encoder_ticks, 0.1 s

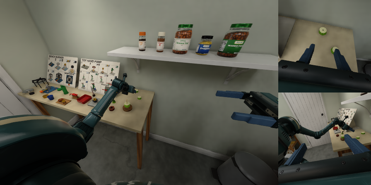R joints 43 27 -14 96 -59 86 -46, 440 -93 1082, -20 98 -8, 98 20 -5, 110. L joints 28 32 -3 92 -155 71 10, 615 402 869, 73 9 -68, 12 -99 0, 56. Torso joints 330. Base. Camera 106 43 1277, 72 41 -56, 49 -87 0
2535,2353,1893,3143,1373,3032,1527,110,2365,2414,2013,3099,289,2860,2167,56,330,0,0,2048

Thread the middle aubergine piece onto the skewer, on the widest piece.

2535,2353,1893,3143,1373,3032,1527,110,2479,2415,1929,2943,285,2795,2182,56,331,0,0,2048
